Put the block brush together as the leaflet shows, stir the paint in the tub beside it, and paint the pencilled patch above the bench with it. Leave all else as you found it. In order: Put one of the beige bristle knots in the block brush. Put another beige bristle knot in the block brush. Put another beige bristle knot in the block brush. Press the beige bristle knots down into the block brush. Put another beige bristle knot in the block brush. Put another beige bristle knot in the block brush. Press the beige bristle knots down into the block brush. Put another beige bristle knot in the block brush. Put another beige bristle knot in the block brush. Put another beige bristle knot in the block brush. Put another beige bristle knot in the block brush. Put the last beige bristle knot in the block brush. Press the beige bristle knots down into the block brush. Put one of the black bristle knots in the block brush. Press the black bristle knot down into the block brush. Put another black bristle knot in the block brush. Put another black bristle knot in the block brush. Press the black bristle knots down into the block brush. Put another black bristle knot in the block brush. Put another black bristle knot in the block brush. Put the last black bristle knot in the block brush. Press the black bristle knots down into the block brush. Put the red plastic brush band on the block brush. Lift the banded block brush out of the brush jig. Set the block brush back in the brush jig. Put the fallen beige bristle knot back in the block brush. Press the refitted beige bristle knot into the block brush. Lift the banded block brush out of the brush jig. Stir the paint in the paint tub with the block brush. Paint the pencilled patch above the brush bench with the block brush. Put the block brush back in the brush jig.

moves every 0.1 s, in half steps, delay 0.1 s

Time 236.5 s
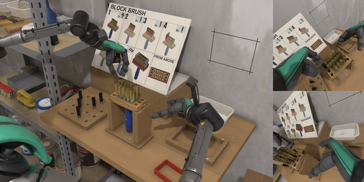C532 R520634440421547540552517584096t515488623i521606624m504606625r488607622l472604602e509615324 L482611464508599490420500440011t515467625i524440625m506440625r490459562l478461556e375585461

Lr500500502
L500498500r500500502l500500502
Lr500500502
hold
Lt500497500i500502500m500503500r500501501
L496500501t500494500i500505500m500505500
L494502501m500505500
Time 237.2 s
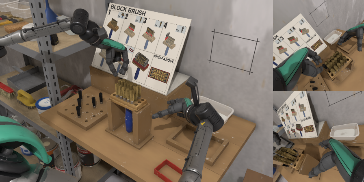C532 R520634440421547540552517584096t515488623i521606624m504606625r488607622l472604602e509615324 L481611464508599490420500440007t515464625i524442625m507442625r490460566l479461559e375585461

L494504501t500495500i500505500m500505500
L498504500t500495500i500505500m500505500
L498508500t500496500i500505500m500505500
L498512500t500495498i500502499m500503499
L500518500t501490496i499504498m499504497r500499498l500499498
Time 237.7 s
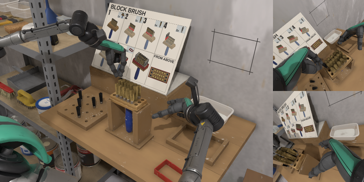C532 R520634440421547540552517584096t515488623i521606624m504606625r488607622l472604602e509615324 L481612464508599490420500440000t515459625i524448626m507448626r490460566l479461559e374585462

L500520498t501487496i498505498m499506497r500500497l501500497
L500518498t501488496r500500497l501499497
Lr500500497l501499498
L500520498i499505498r500500497l500500498
Ll500500498
Lr500500497l500500498
